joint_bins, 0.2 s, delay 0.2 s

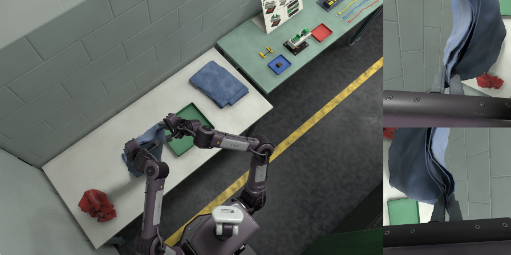R joints 151 27 -107 77 -68 27 54, 591 -81 827, 67 31 -67, 71 1 71, 7. L joints 157 12 -119 66 -74 35 54, 593 83 835, 66 -9 -74, -74 1 -67, 7. Torso joints 933. Base. Camera 90 170 2206, 27 -24 -93, -63 -77 1

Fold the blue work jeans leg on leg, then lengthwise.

125 123 126 119 130 129 124 12 124 123 125 117 130 131 124 12 128 118 128 128
